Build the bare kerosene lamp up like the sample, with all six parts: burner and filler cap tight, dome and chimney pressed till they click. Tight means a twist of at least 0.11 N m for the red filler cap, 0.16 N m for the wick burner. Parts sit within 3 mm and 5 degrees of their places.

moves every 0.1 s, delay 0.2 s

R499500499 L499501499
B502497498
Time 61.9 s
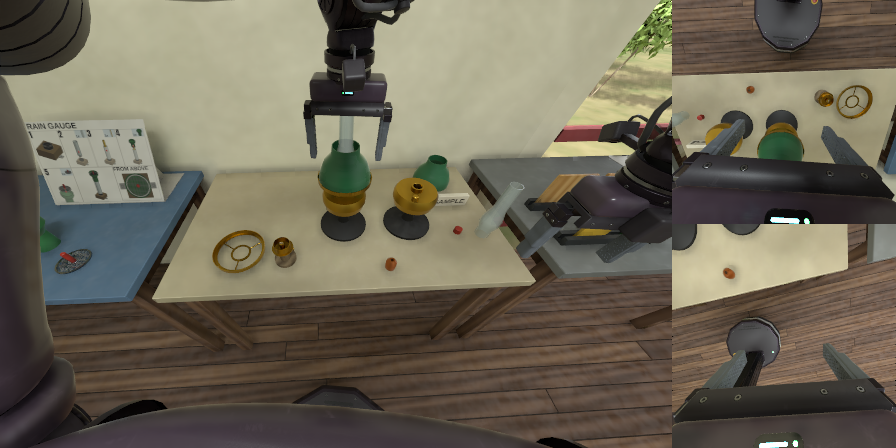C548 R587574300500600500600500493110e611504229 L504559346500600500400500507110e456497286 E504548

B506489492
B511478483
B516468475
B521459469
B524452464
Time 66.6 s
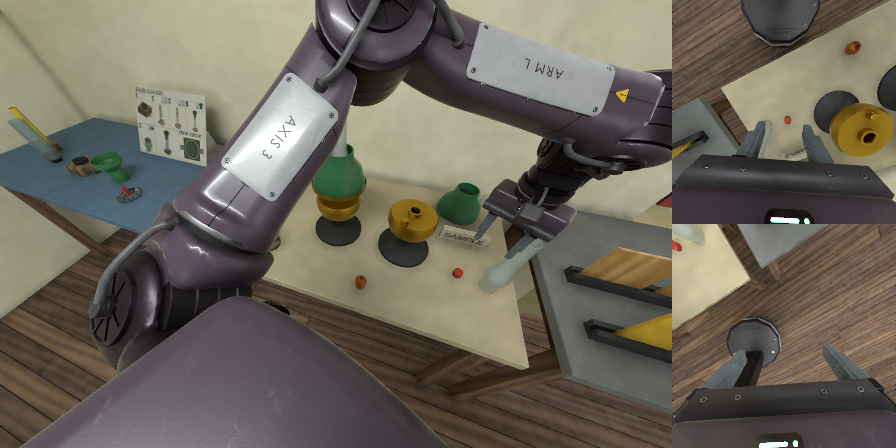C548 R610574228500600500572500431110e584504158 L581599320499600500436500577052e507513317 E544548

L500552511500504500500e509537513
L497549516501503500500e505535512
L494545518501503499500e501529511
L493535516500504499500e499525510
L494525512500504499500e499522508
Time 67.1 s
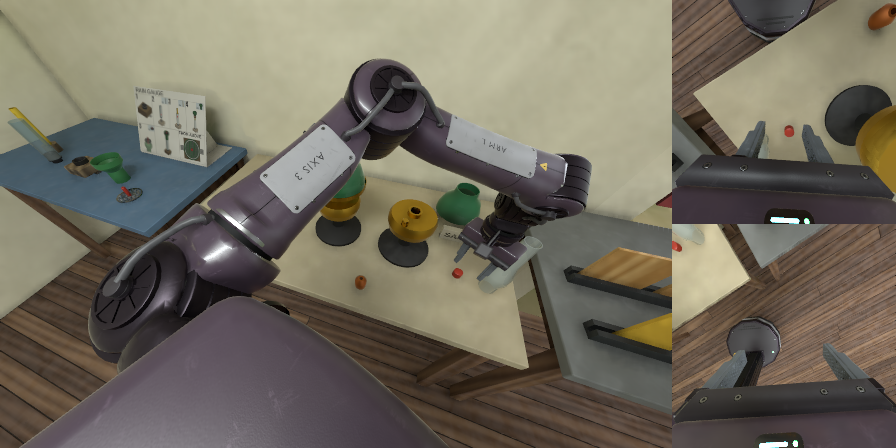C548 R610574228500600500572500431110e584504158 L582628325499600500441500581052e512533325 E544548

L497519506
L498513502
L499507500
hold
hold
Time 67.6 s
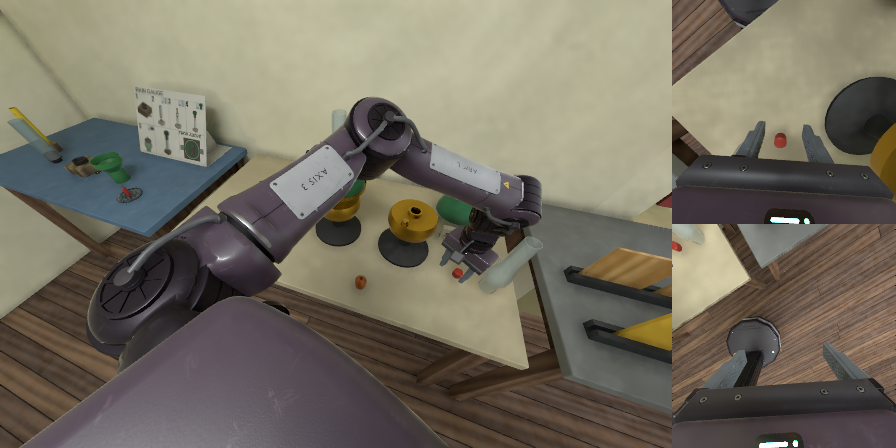C548 R610574227500600500572500431110e584504157 L580641331500600500445500584052e511543328 E544548

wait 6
L498501500
hold
hold
hold
L502502502501503497500
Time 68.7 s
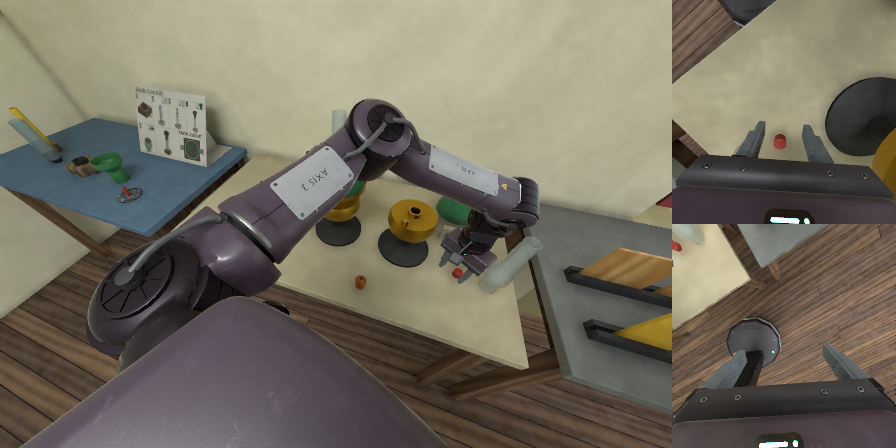C548 R610574228500600500572500431110e584504158 L580642331500600500445500584052e511543328 E544548

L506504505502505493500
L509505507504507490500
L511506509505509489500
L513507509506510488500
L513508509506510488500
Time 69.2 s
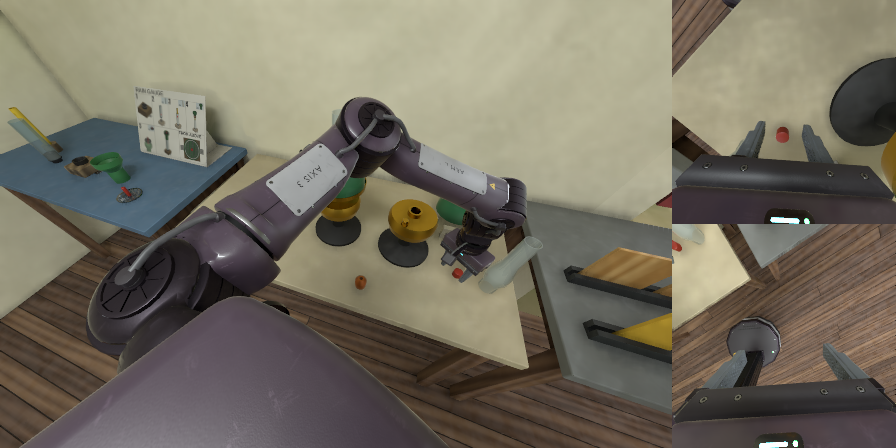C548 R610574228500600500572500431110e584504157 L584644333511599504453502588052e509543331 E544548

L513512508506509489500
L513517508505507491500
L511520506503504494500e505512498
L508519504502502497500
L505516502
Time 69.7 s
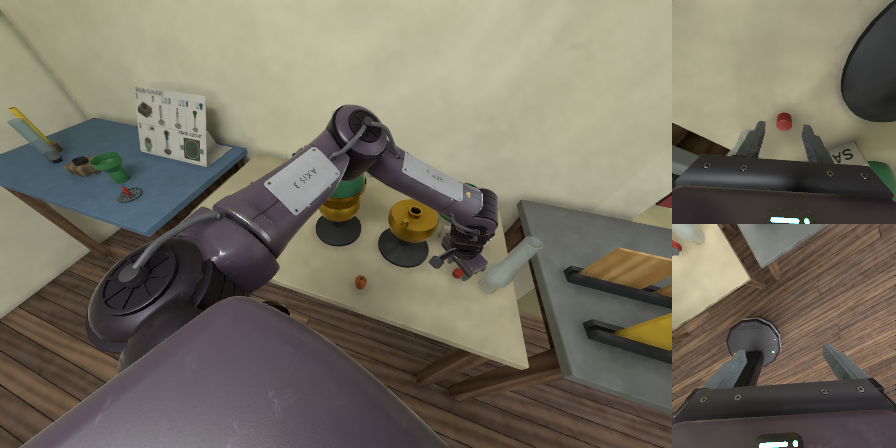C548 R610574228500600500572500431110e584504157 L591650338531595510468500595052e505547334 E544548

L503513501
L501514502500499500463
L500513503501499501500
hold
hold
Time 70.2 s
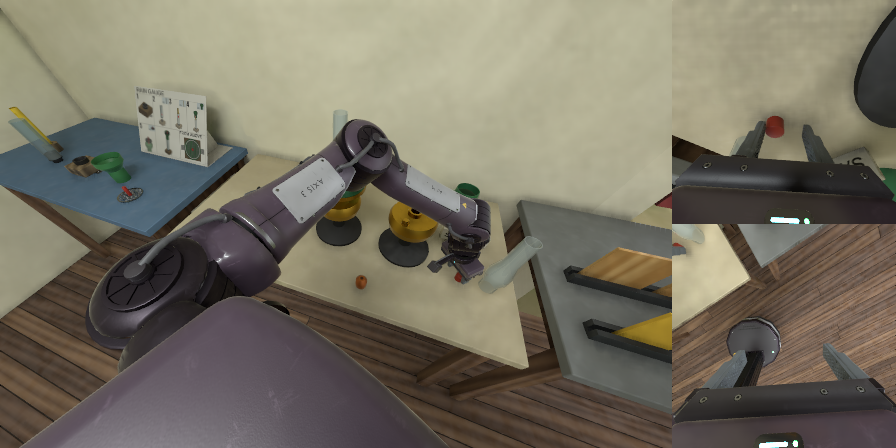C547 R611574228500600500572500431110e585504158 L594656339532594510469501595052e508552333 E544548

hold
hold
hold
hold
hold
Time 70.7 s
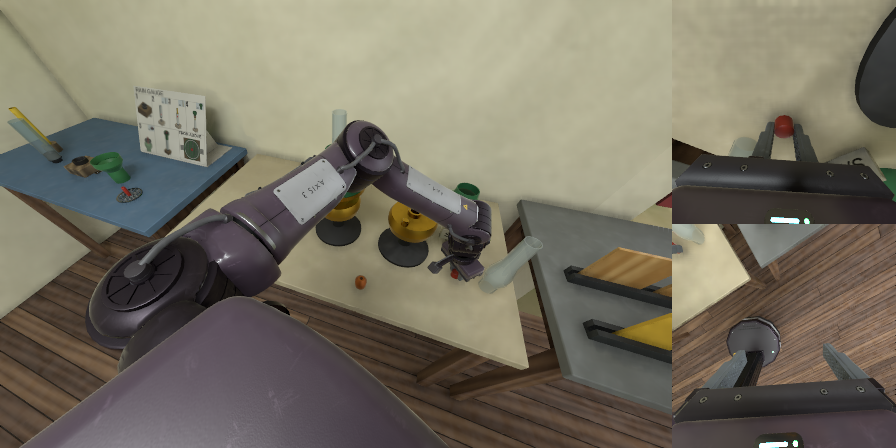C548 R610574228500600500572500431110e584504158 L594657339532594511468499595026e508552332 E544548

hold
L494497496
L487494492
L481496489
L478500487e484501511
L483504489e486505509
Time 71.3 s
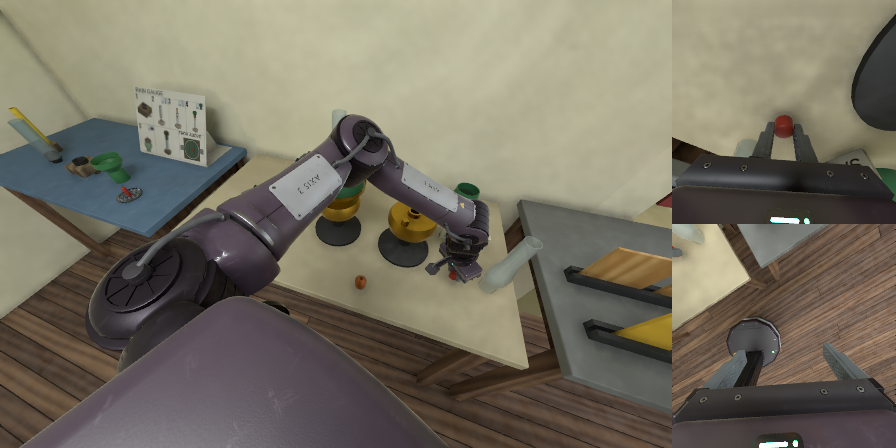C548 R610574228500600500572500431110e584504158 L590655337532594511468499595026e505550334 E544548

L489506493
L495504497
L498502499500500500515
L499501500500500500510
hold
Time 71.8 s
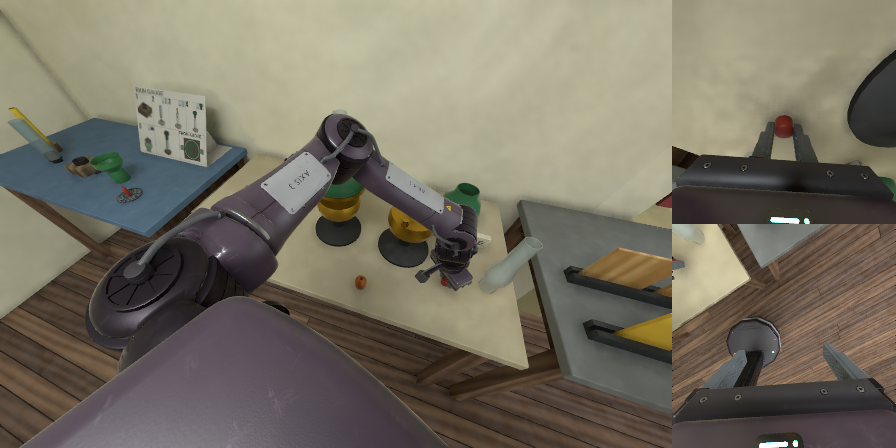C548 R610574228500600500572500431110e584504158 L584657333532594511468500595026e500552338 E544548

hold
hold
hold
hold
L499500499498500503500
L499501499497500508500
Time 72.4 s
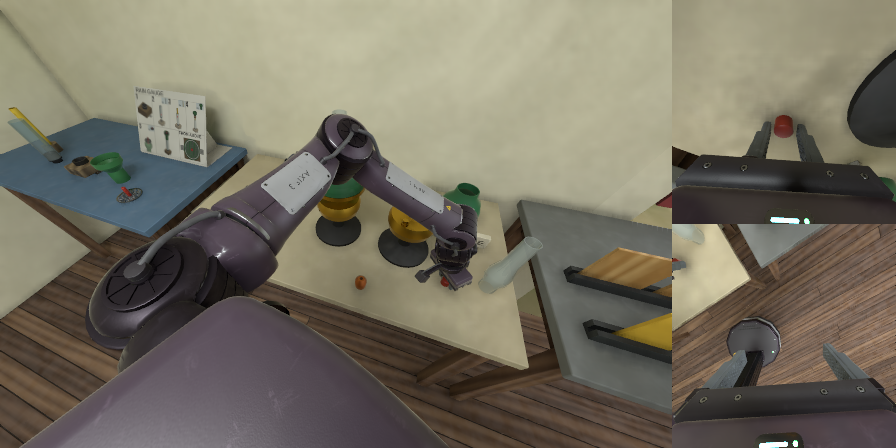C548 R610574228500600500572500431110e584504158 L584657333532594511468500595036e500552338 E544548

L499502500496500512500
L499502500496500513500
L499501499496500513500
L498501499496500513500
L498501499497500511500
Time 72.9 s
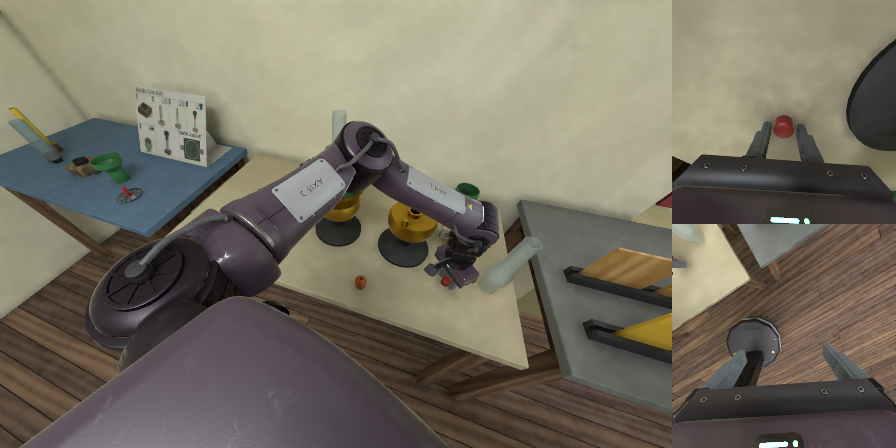C548 R610574228500600500572500431110e584504158 L584658333514599505469500595036e507552333 E544548

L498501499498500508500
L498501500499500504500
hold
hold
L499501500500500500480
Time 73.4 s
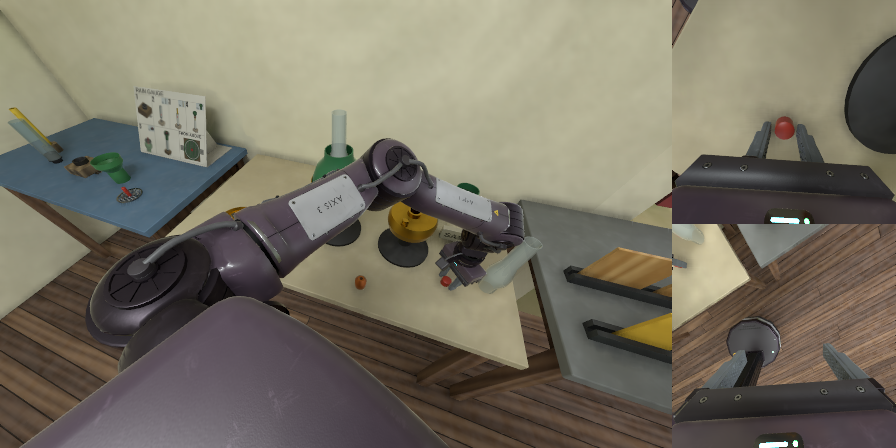C548 R610574228500600500572500431110e584504158 L583658332499600500469500595036e517555324 E544548

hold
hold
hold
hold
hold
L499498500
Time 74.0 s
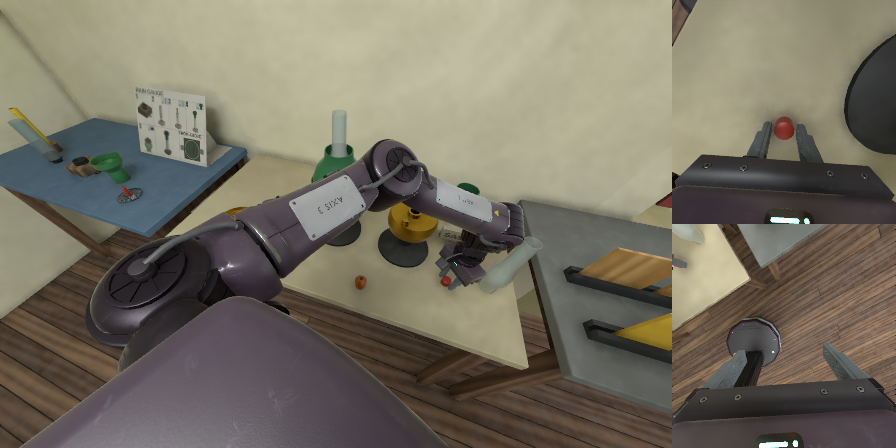C548 R610574228500600500572500431110e584504158 L583658332499600500469500595035e517555323 E544548

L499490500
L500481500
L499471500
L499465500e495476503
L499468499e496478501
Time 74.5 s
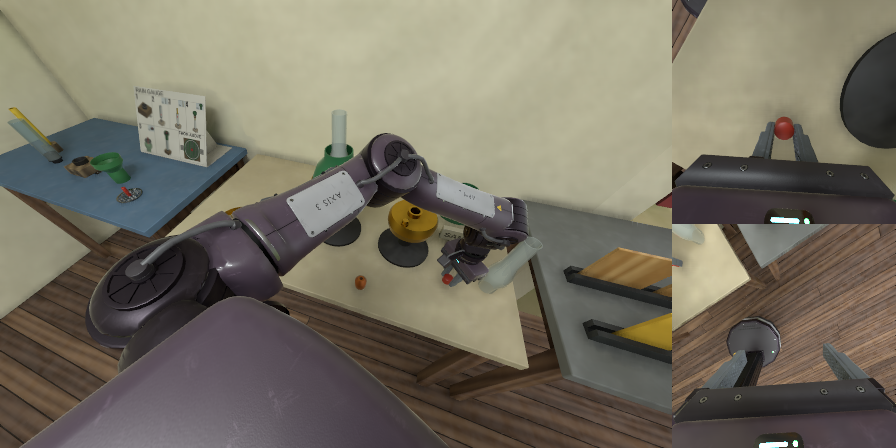C548 R610574228500600500572500431110e584504157 L584654332500600500469500595025e517552324 E544548

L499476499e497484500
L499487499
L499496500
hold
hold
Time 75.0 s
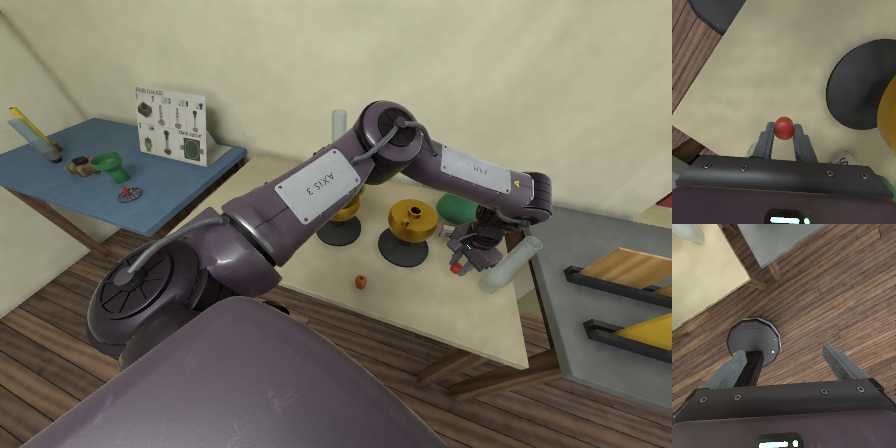C548 R610574228500600500572500431110e584504158 L584639332500600500469500595025e514542325 E544548

hold
R499497500e500496501 L499498500e500498500
R499492500e500491501 L499492500e500492500
R498486499e501485501 L499485500e500486500
R498480499e500480501 L498480500e500481500
R499475500e499477502 L499476500e499478500
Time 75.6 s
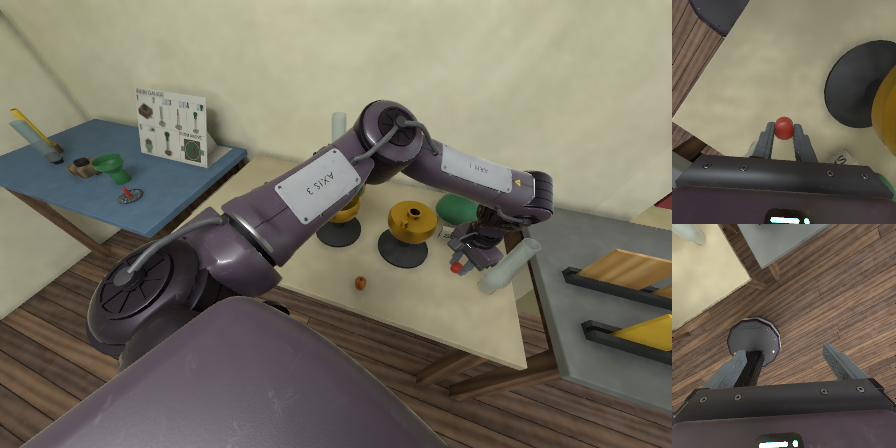C548 R610574228500600500572500431110e584505158 L584639332499600500469500595025e514543325 E544548

R499476500e499477502 L499476500e500478500
R498478500e500478501 L499478499e500478500
R498480500e500479501 L499480499e500479500
R499480499e500479501 L499480500e500480500
R499480499e500479501 L499480500e500480500
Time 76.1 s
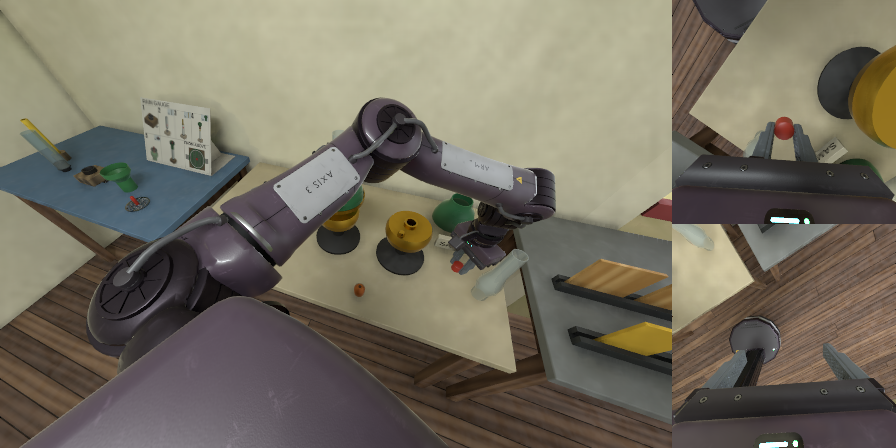C548 R610572228500600500572500431110e584505158 L584637332500600500469500595025e514543325 E544548

R498481500e501480501 L499481500e500481500
R498482500e501480501 L499481499e500481500
R499481500e501479501 L499481499e500480500
R499479500e501479501 L498480500e500479500
R498480500e500479501 L498480500e500480500
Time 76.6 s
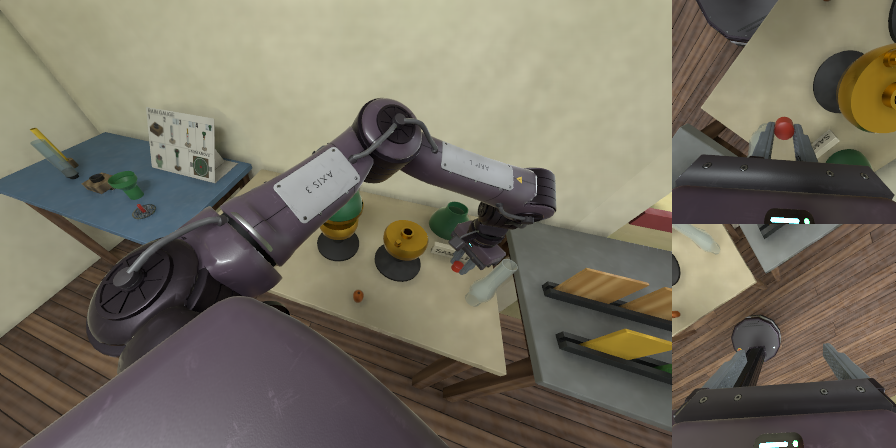C548 R610573227500600500572500431110e584505158 L584637332500600500469500595025e514543325 E544548

R498481499e500480501 L499480500e500480500
R499481499e500480501 L499480500e501480499
R499481500e501480501 L499482500e501481500
R498484500e503481500 L499485499e501483500
R498491500e503486500 L499491499e501488500
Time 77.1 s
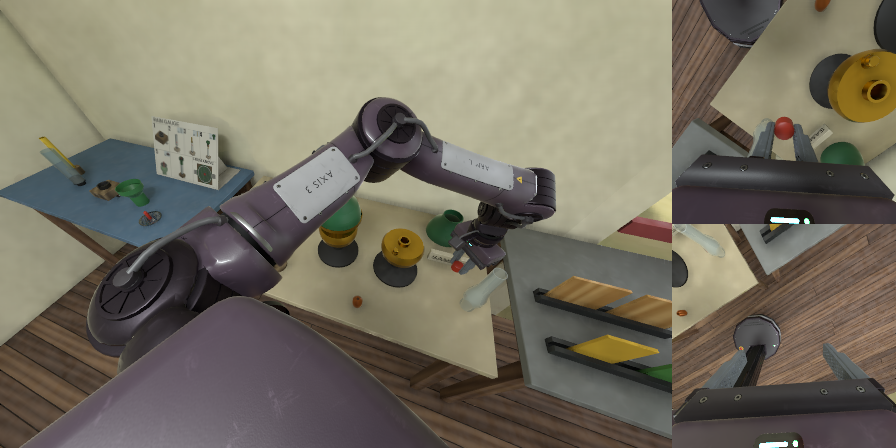C548 R610572227500600500572500431110e584503158 L584637332499600500469500595025e514542325 E544548

R499497499 L499497500
hold
hold
hold
hold
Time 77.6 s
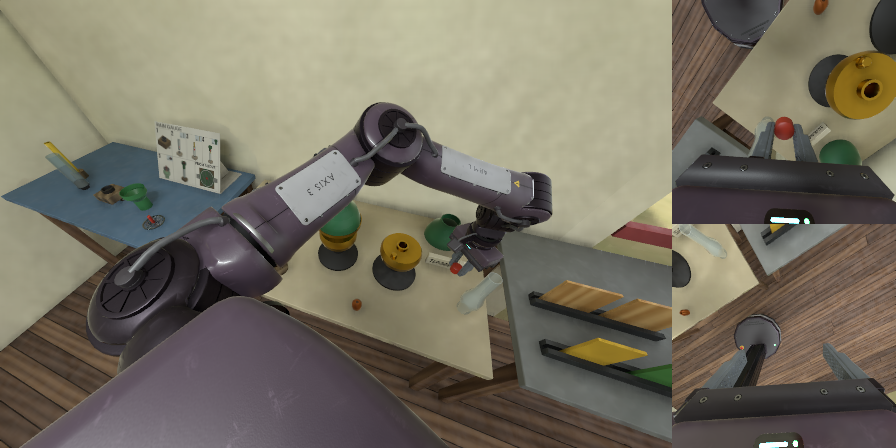C548 R610574227500600500572500431110e584504157 L584639332499600500469500595025e514543325 E544548

L489500507500499499500
L479501515500498499500
L470503523499497500500
L463504528499497500500
L459504530500497500500e466494522
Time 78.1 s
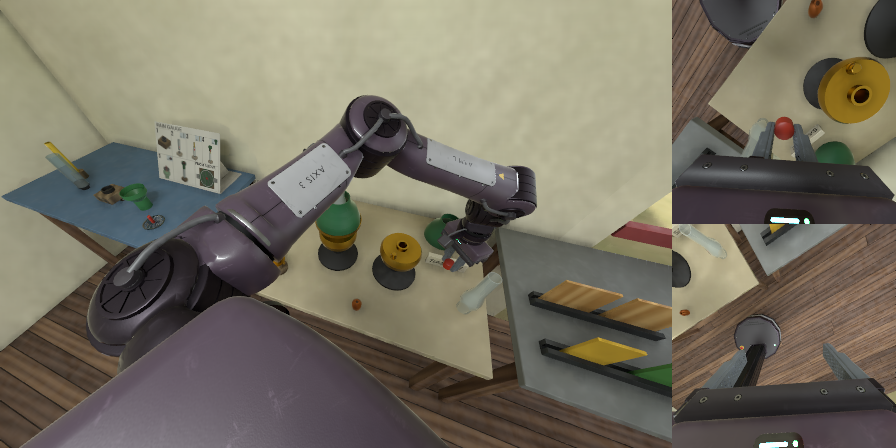C548 R610574227500600500572500431110e584504158 L580639336500600500467500594025e510542329 E544548

L459503530500497500500e467492518
L460501529500497500500
L463501527
L472504521500498500500
L481508513500497500500
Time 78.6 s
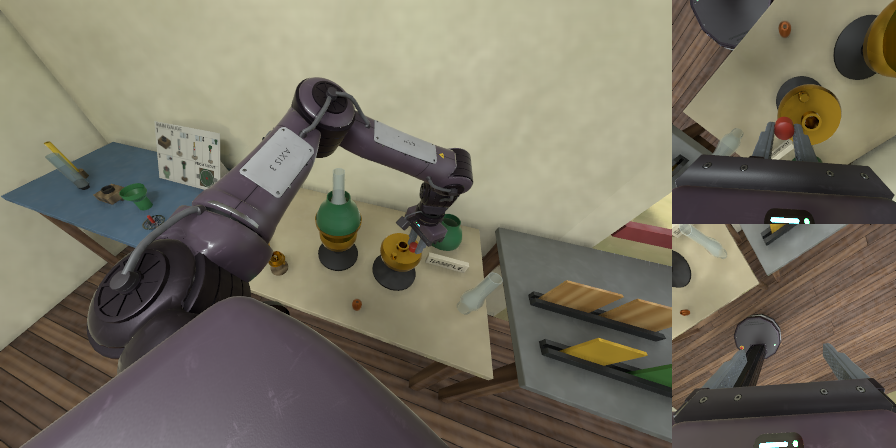C548 R610574227500600500572500431110e584504157 L557641353500600500461500592025e492540340 E544548

L491512506500497501500e494512504
L498513501500497500500e501514502
L499513499e502511501
L499511499
L499507499
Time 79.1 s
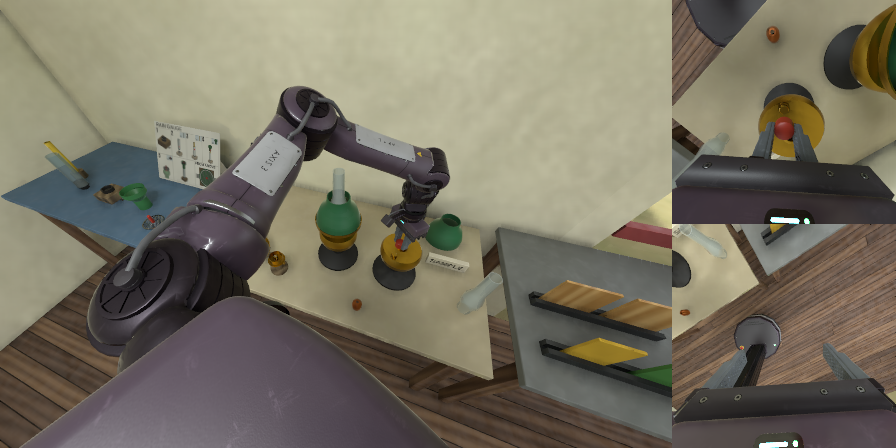C548 R610574227500600500572500431110e584504157 L551646358500600499457501590025e485544344 E544548

hold
L499501499
hold
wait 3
L496506498
L493512496
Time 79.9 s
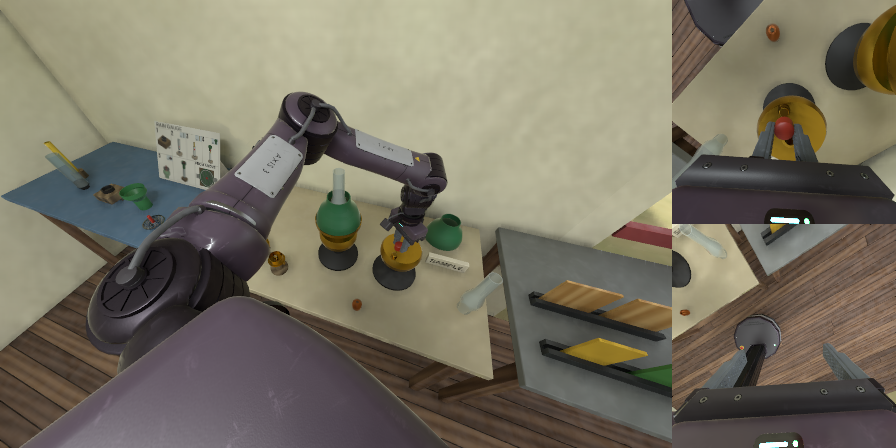C548 R611574227500600500572500431110e584504157 L551648358500600499457501590025e485546344 E544548

L494515496
L497514498501500500500
L499513499
L500510499
L499506500
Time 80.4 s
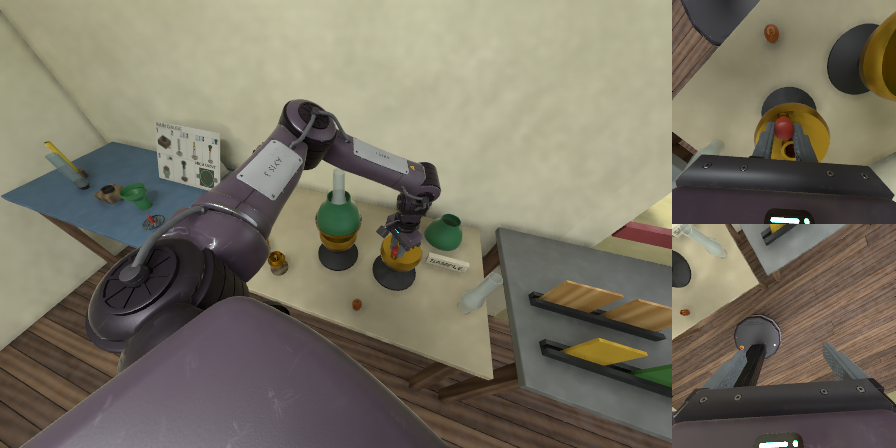C548 R611574227500600500572500431110e584504157 L549655357500600500457500590025e485548344 E544548

hold
R499501500 L499502500
hold
hold
hold
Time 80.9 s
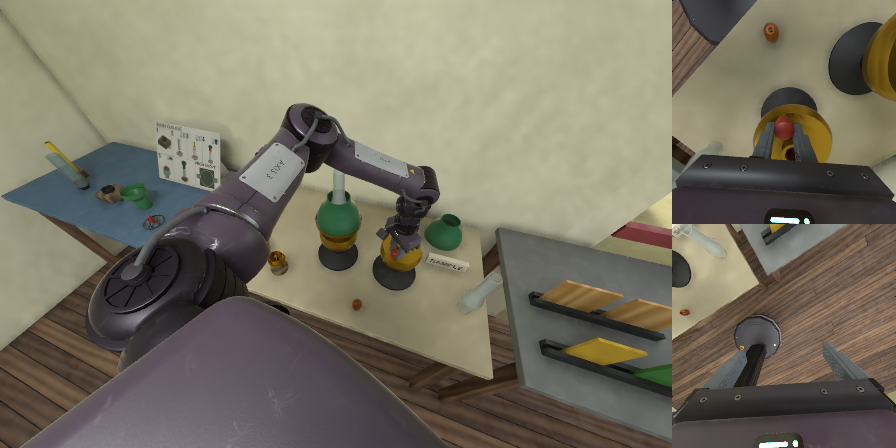C548 R611574228500600500572500431110e584504158 L549656357500600500457500590025e486550344 E544548

hold
L500502499500524500500
L500502498500548500500e501499500
L499502498500556500500
L499502498500556500500e500500500
L499502499500556500500e499501501
L499502499500557500500e499502501
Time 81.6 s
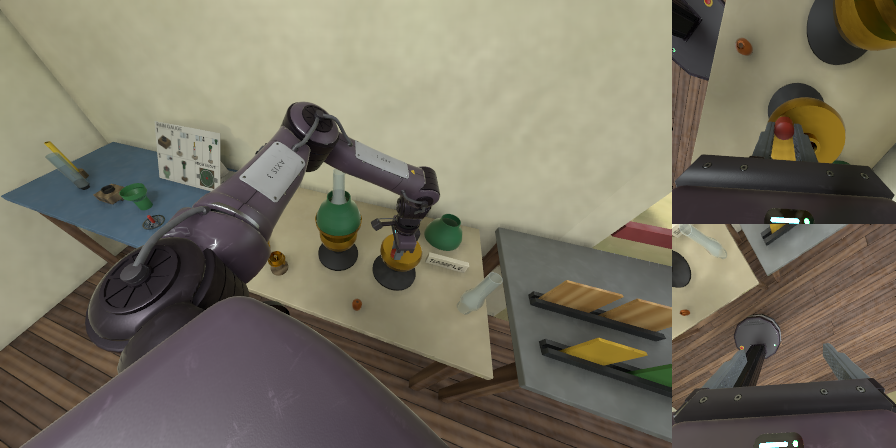C548 R611574228500600500572500431110e584504158 L549656357500600500511500599025e486549344 E544548

L498502499500557500500e500502500
L498501500500556500500e498501501
L498501500500556500500e500499500
L498501500500557500500e500500500
L498501501500557500500
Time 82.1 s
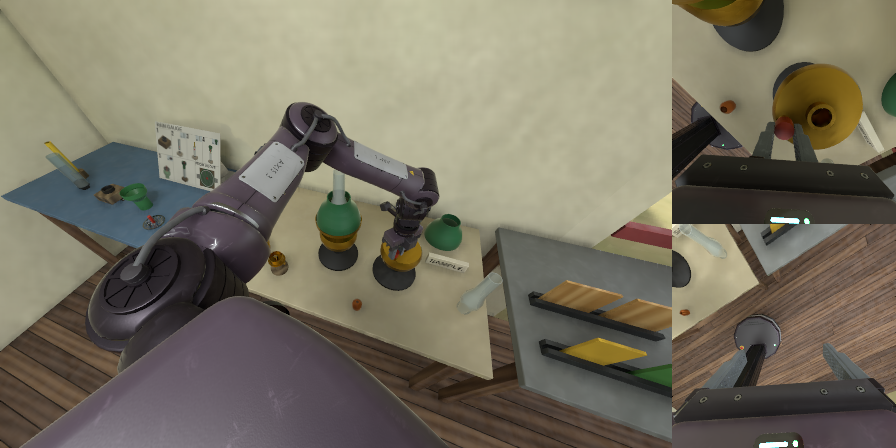C548 R611574228500600500572500431110e585504158 L548657356500600500588500548025e485550345 E544548

L499501501500556500500e500500500
L499501501500556500500e498502501
L499501501500557500500e499502501
L500501502500557500500e501500500
L500501502500556500500e501501500
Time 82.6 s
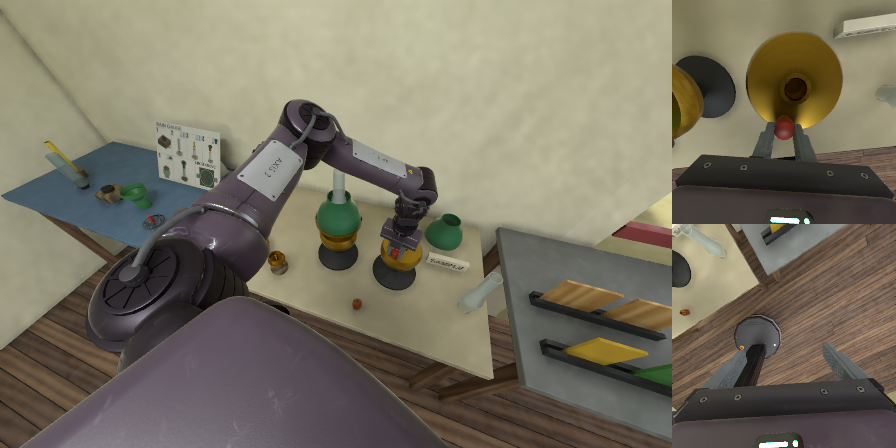C548 R611574228500600500572500431110e584504158 L547656356500600500585500447025e485549345 E544548

L500501502500556499500e500501500
L501500502500557499500e500499500
L501500502500557499500e502500499
L501500502500556500500e501500500
L502500501500556500500e503500499
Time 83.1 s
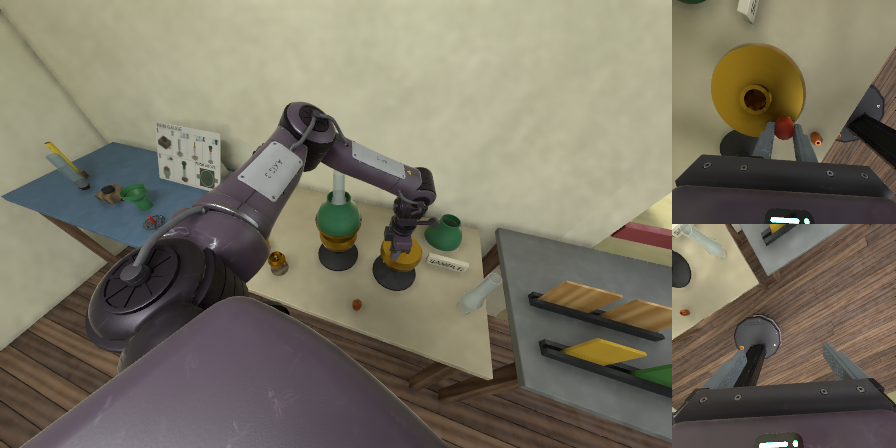C548 R611574228500600500572500431110e585504158 L547657357500600500484500401025e485549345 E544548

L502500501500552500514
L501500500500533500509
L501500500500512500500
hold
hold
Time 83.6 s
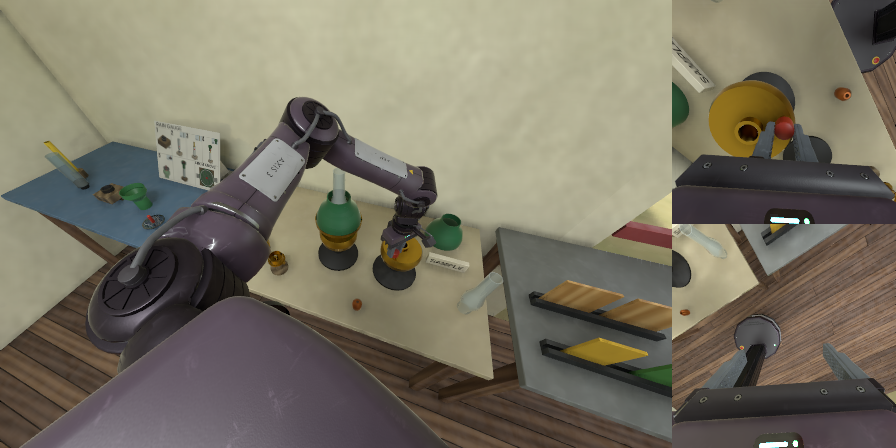C548 R611574228500600500572500431110e584504158 L547656358500600500412500453025e486547344 E544548

hold
L498500499500496500500
L499500499500476500500
L499501499500455500500
L499501499500446500500
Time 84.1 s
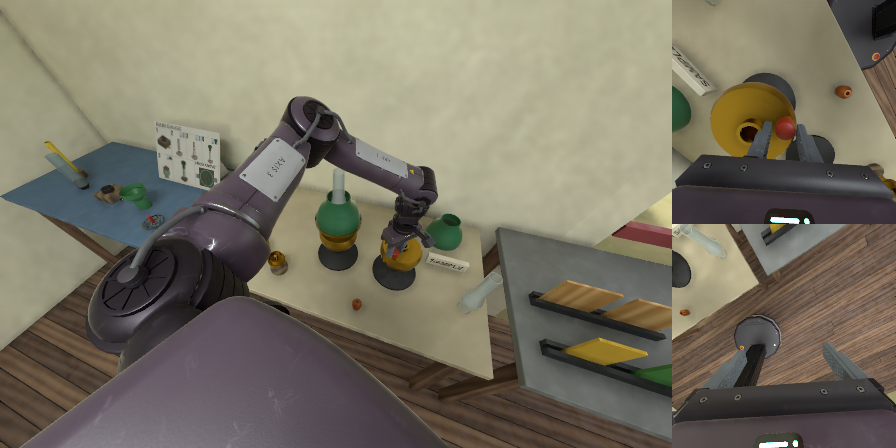C548 R611574227500600500572500431110e584504157 L548656358500600500412500452034e486547344 E544548

L499501499500444500500
L499501499500444500500
L499500499500444500500
L499500499501444500500
L499501499501445500500
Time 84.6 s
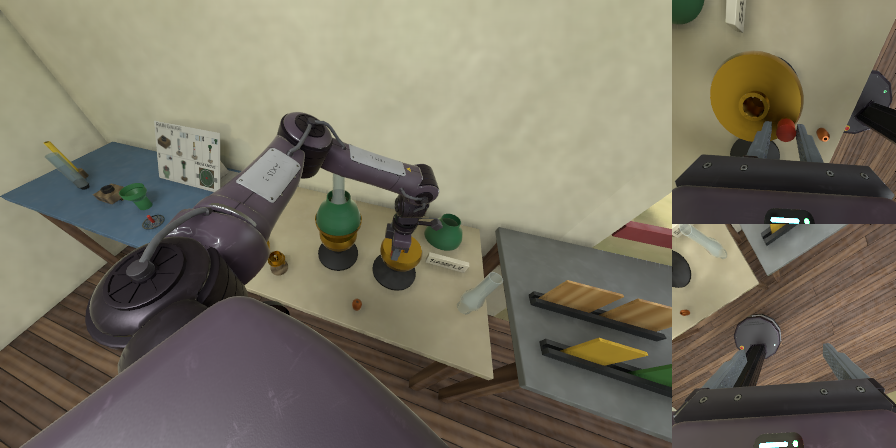C548 R611574227500600500572500431110e584504157 L548656357500600499489499401034e483554345 E544548

L500501499500444500500
L500501499500444500500e498508499
L499501499500444500500
L499500499500445500500
L499501499500444500500
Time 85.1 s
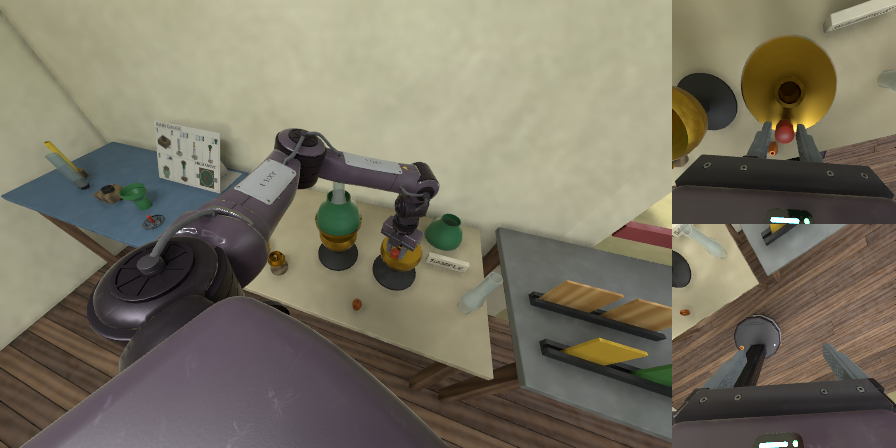C548 R611574227500600500572500431110e584504157 L548657357500600500582500443034e481561345 E544548

L500501500500444500500e499507499
L499501499500444500500e501501500
L500500499500444500500e502499500
L499500499500444500500e501499500
L499500499500444500500
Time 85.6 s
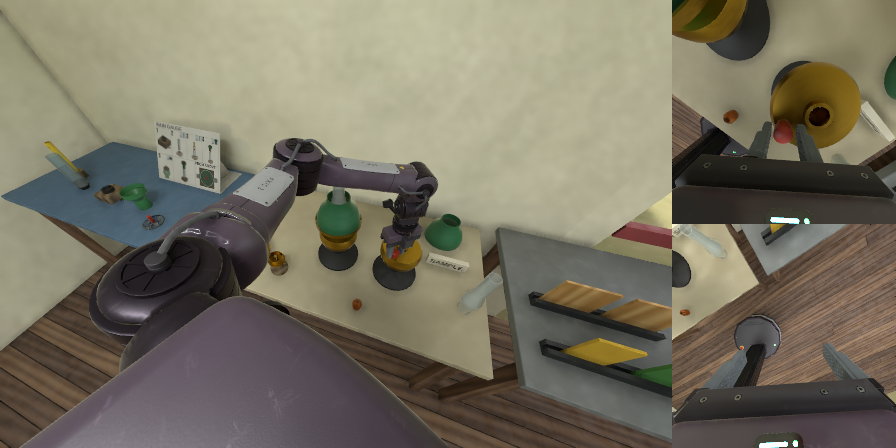C548 R611574227500600500572500431110e584504157 L548657357500600500590500544034e479565345 E544548

L499501499500444500500e502500500
L499501499500444500500
L500500499500445500500e503498500
L499501499500448500481
L500500499500468500500
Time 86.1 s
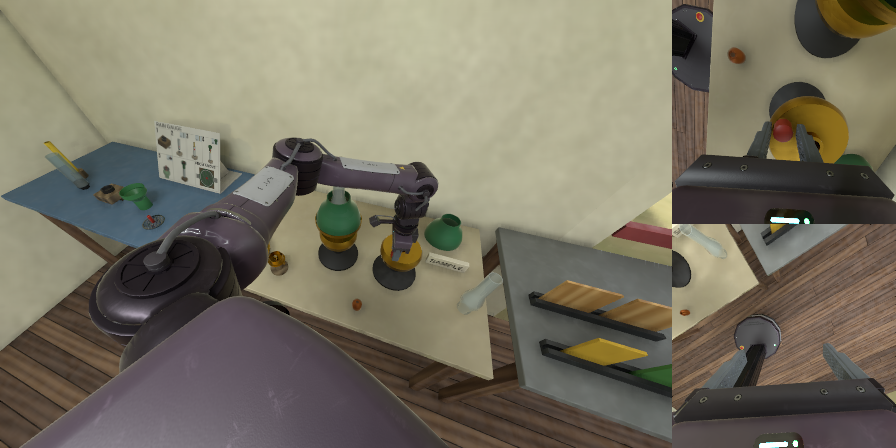C548 R611574227500600500572500431110e584504157 L548656357500600500506500600034e479565345 E544548

L498501499500489500500
L499500500500498500500
hold
hold
hold
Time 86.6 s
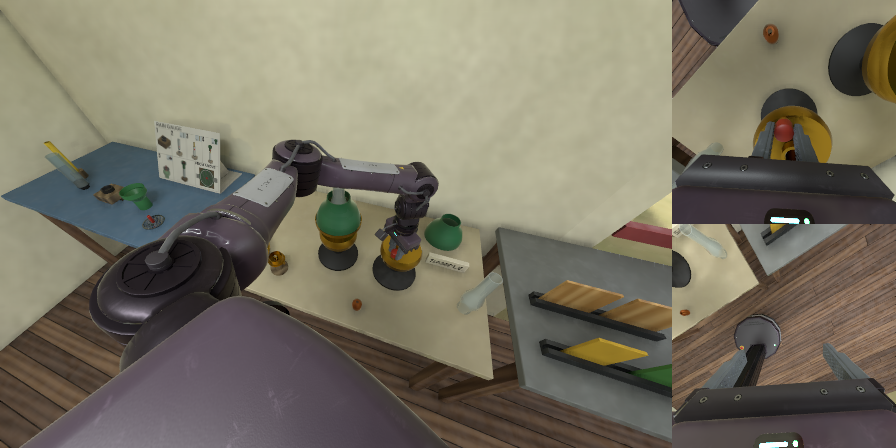C548 R611574227500600500572500431110e584504157 L548657357500600500457500590026e479566345 E544548

hold
L500500499500524500500
L500500499500548500500e504491500
L500500499500555500500
L500500500500555500500
L500500500500556500500e504489500
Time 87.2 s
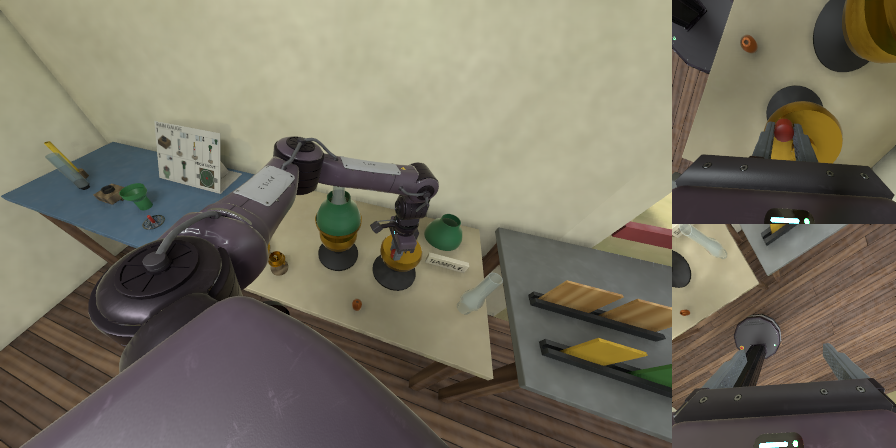C548 R611574228500600500572500431110e584504157 L548657357500600500502500600025e480564345 E544548

L500500500500556500500
L500500500500556500500e505486499
L500500500500556500500
L500500500500556500500
L500500500500556500500
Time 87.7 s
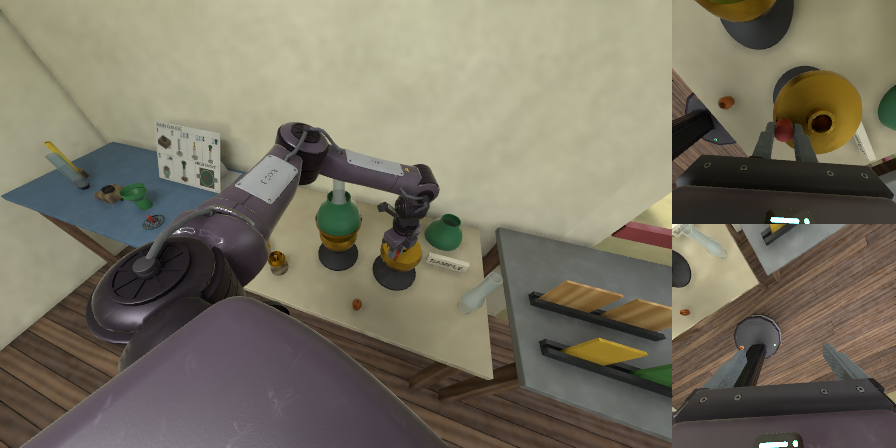C548 R611574228500600500572500431110e584504158 L548657356500600500588500548025e482558345 E544548

L500500501500556500500e507487498
L500500501500556500500
L500500501500556500500
L500500501500556500500
L501500501500556499500e502496499
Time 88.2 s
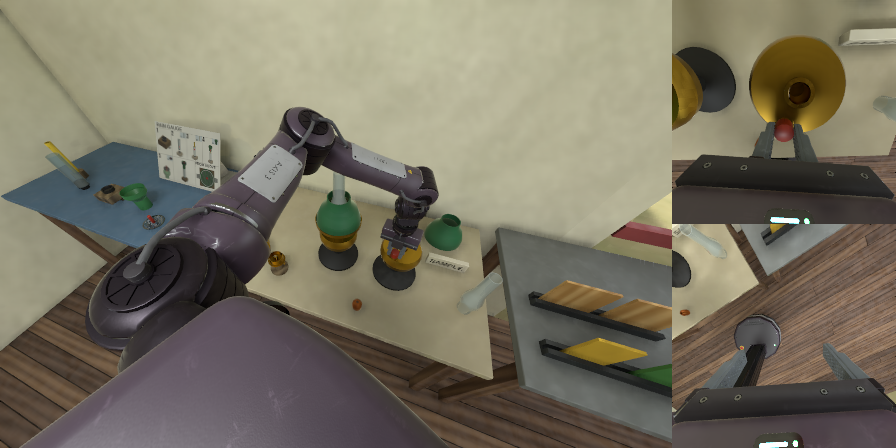C548 R611574228500600500572500431110e584504158 L548657357500600499584500446025e484552345 E544548

L501500500500556499500e500502500
L501500500500556499500e500503500
L501500500500556499500e500502500
L501500500500556499500
L501500500500556499500e500500500
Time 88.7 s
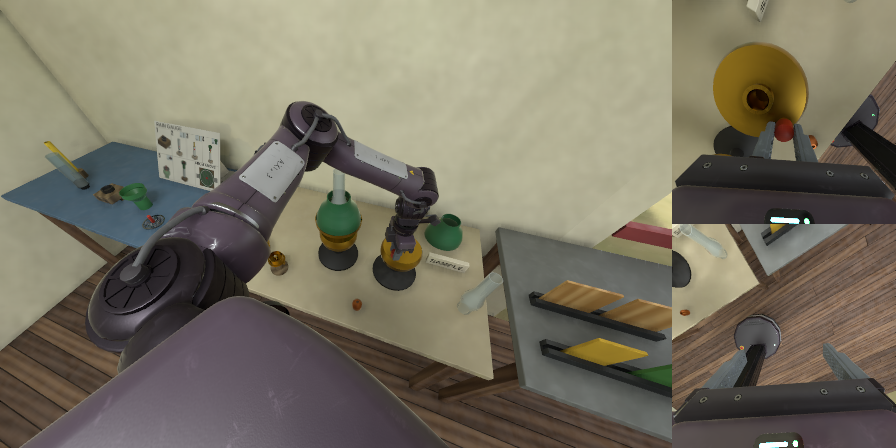C548 R611574228500600500572500431110e584504157 L548657357499600500494500400025e486549344 E544548

L501501500500556500500
L501501499500552500515
L501501499500532500509
L501501499499511500500
hold
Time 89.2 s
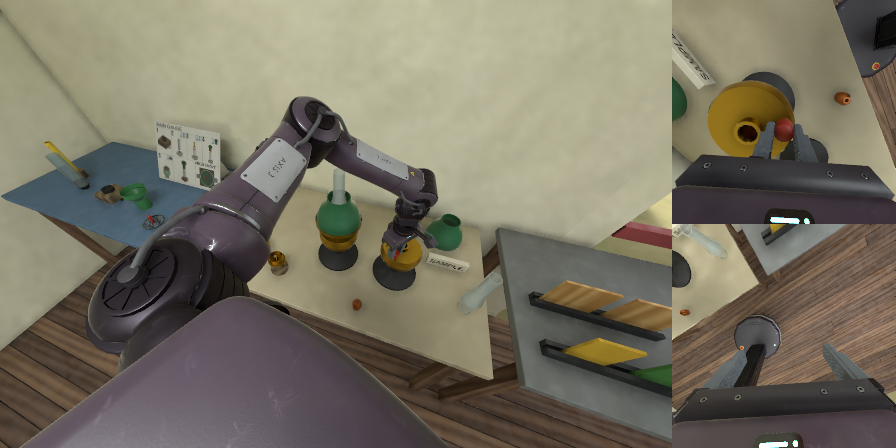C548 R611574228500600500572500431110e585504158 L548657357500600501413500450025e487547344 E544548

L499501499500496500500
L498500499501476500500
L498500500500455500500
L499501500500446500500
L499501500500445500500
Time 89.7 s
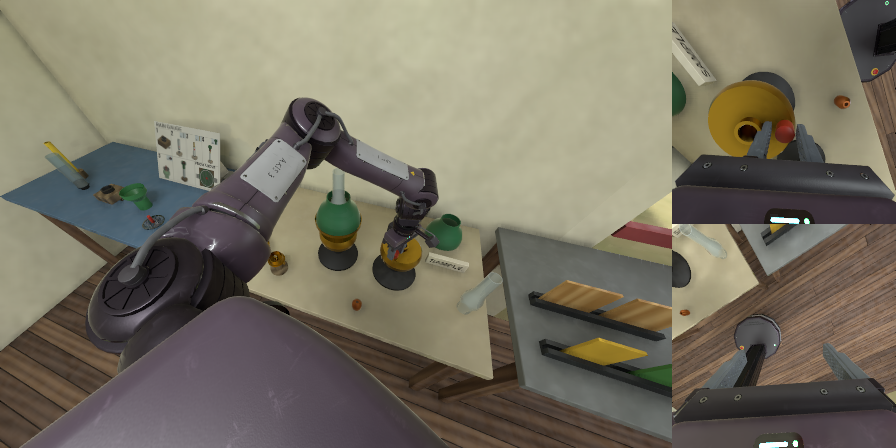C548 R610574227500600500572500431110e584504157 L548657357500600500425500434034e487548344 E544548

L499501499500444500500
L499500499500444500500
L499500499501444500500
L499500499501444500500
L499501500500444500500
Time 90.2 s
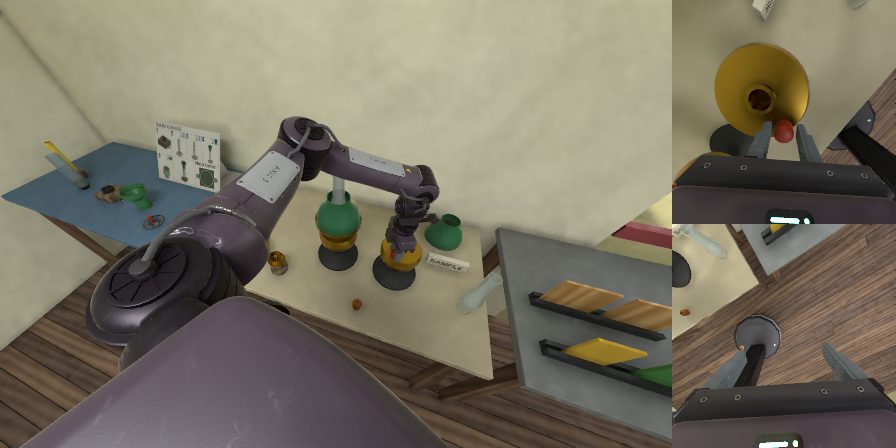C548 R611574227500600500572500431110e584504157 L548657357500600500521500402034e483555345 E544548

L499501500500444500500e499510500
L499501499500444500500
L499500499500444500500
L499501500500444500500
L499501500500445500500
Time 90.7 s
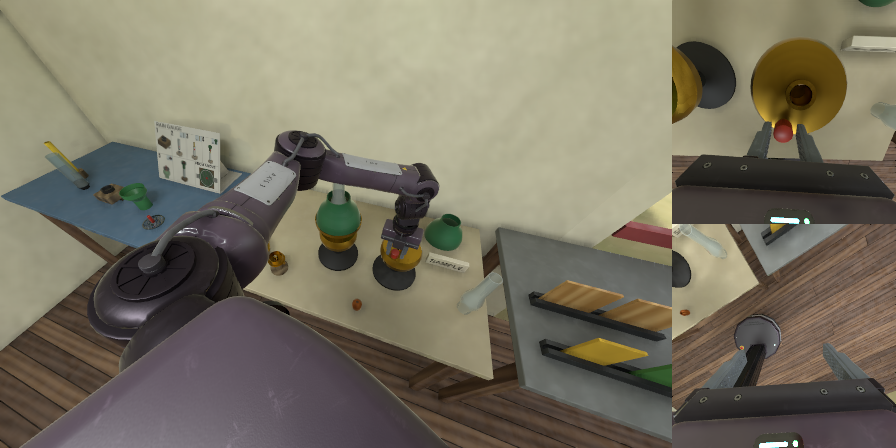C548 R610574227500600500572500431110e584504157 L548657357500600500596500471034e481561345 E544548

L499501499500445500500e501503500
L500500499500444500500e502497500
L500499500501444500500
L499501499500444500500e502501500
L498501499500444500500
